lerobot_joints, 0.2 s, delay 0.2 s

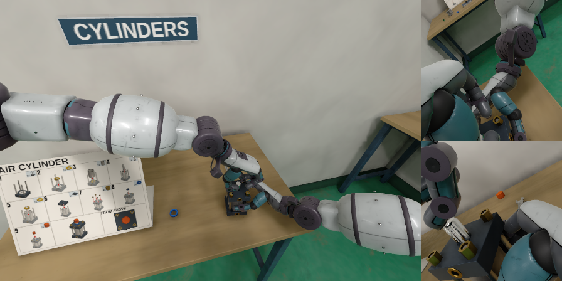R joints 71 68 -96 113 82 11 52, 574 -143 897, 1 91 -42, 100 -1 2, 49, tips 25 20 153, 30 89 154, 7 91 153. L joints 111 26 -107 112 83 -38 7, 543 -147 1003, -1 1 -100, -15 99 1, 11, tips 24 -36 133, 26 -80 135, 9 -55 93. Torso joints 520. Base. Camera 170 -7 1507, 79 -7 -61, -9 -100 0
{"right_j1.pos": 70.8, "right_j2.pos": 67.6, "right_j3.pos": -95.8, "right_j4.pos": 112.8, "right_j5.pos": 82.1, "right_j6.pos": 11.2, "right_j7.pos": 52.4, "right_grip.pos": 41, "right_thumb_x.pos": 24.5, "right_thumb_y.pos": 20.2, "right_thumb_z.pos": 153.5, "right_index_x.pos": 29.6, "right_index_y.pos": 88.8, "right_index_z.pos": 154.5, "right_middle_x.pos": 7.4, "right_middle_y.pos": 91.0, "right_middle_z.pos": 152.9, "left_j1.pos": 110.5, "left_j2.pos": 25.8, "left_j3.pos": -107.2, "left_j4.pos": 112.0, "left_j5.pos": 83.4, "left_j6.pos": -37.9, "left_j7.pos": 6.9, "left_grip.pos": 9, "left_thumb_x.pos": 24.3, "left_thumb_y.pos": -36.1, "left_thumb_z.pos": 133.3, "left_index_x.pos": 26.2, "left_index_y.pos": -80.3, "left_index_z.pos": 135.4, "left_middle_x.pos": 8.6, "left_middle_y.pos": -54.5, "left_middle_z.pos": 92.8, "t1.pos": 520.1, "forward.pos": 0.0, "left.pos": 0.0, "turn_left.pos": 0.0}

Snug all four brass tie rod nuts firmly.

{"right_j1.pos": 71.2, "right_j2.pos": 67.3, "right_j3.pos": -96.4, "right_j4.pos": 112.3, "right_j5.pos": 81.4, "right_j6.pos": 10.4, "right_j7.pos": 53.7, "right_grip.pos": 29, "right_thumb_x.pos": 23.9, "right_thumb_y.pos": 47.3, "right_thumb_z.pos": 148.1, "right_index_x.pos": 29.9, "right_index_y.pos": 74.9, "right_index_z.pos": 151.4, "right_middle_x.pos": 5.8, "right_middle_y.pos": 83.0, "right_middle_z.pos": 152.2, "left_j1.pos": 109.1, "left_j2.pos": 25.3, "left_j3.pos": -105.6, "left_j4.pos": 116.1, "left_j5.pos": 61.8, "left_j6.pos": -44.9, "left_j7.pos": 40.0, "left_grip.pos": 9, "left_thumb_x.pos": 24.2, "left_thumb_y.pos": -36.3, "left_thumb_z.pos": 133.3, "left_index_x.pos": 26.1, "left_index_y.pos": -80.4, "left_index_z.pos": 135.4, "left_middle_x.pos": 8.6, "left_middle_y.pos": -53.8, "left_middle_z.pos": 93.0, "t1.pos": 519.4, "forward.pos": 0.0, "left.pos": 0.1, "turn_left.pos": 0.0}
